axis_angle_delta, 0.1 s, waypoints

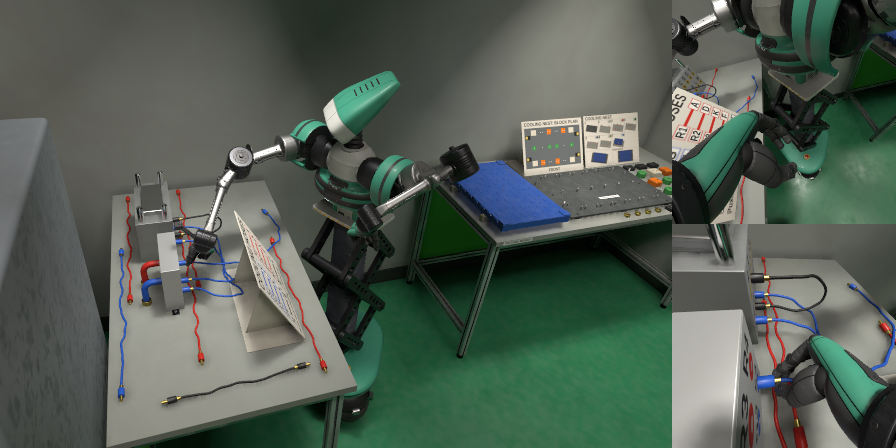R 559 -287 910, 35 -34 -87, -84 -53 -13, 4, tips 12 33 124, 24 50 126, 8 54 127, -10 43 56, -22 42 52. L 251 292 1143, -35 20 -92, 32 94 9, 29, tips 15 -25 124, 24 -69 125, 7 -68 125, -10 -40 66, -21 -39 60. Base. Camera 1355 1002 2093, -65 -51 -56, -65 75 8

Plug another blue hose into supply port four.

right position: -0.6 0.2 -0.2; rotation: 0.07 -0.99 -0.07 0.3; gripper: 0.0; thumb: 0.4 1.5 -0.4; index: -0.3 -0.8 -0.3; middle: -0.2 -1.1 -0.5; ring: 0.0 0.0 0.0; little: 0.0 0.1 -0.1
left position: 0.3 -0.1 0.0; rotation: 0.36 0.05 -0.93 0.2; gripper: 2.9; thumb: 0.0 0.0 0.0; index: 0.0 0.0 0.0; middle: 0.0 -0.1 0.0; ring: 0.0 0.0 0.0; little: 0.0 -0.1 -0.1
base: 0.0 0.0 0.0
